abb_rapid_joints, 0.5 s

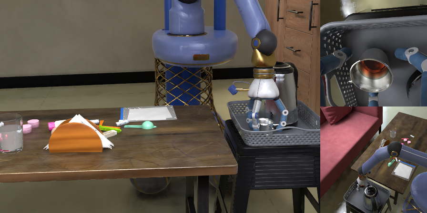R joints -14 66 8 78 -20 31 -111, 603 176 19, 12 -1 -99, -81 57 -11, 79, tips 0 -47 147, 41 24 147, -41 24 146. Torso joints 280. Camera 1869 -159 464, -96 2 -28, 3 100 -2
MoveAbsJ [-14.1,66.2,8.3,78.1,-20.4,30.8,-111.0], vmax, fine, tool0;
g_MoveTo 78.8;
Set_thumb [0.0,-47.4,146.8];
Set_index [40.9,23.6,146.8];
Set_middle [-41.2,23.6,146.4];
Set_torso [279.6];

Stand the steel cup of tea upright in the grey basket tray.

MoveAbsJ [-13.6,64.0,8.7,79.4,-20.3,31.8,-111.3], vmax, fine, tool0;
g_MoveTo 80.7;
Set_thumb [0.0,-47.7,146.8];
Set_index [41.3,23.9,146.9];
Set_middle [-41.8,24.0,146.4];
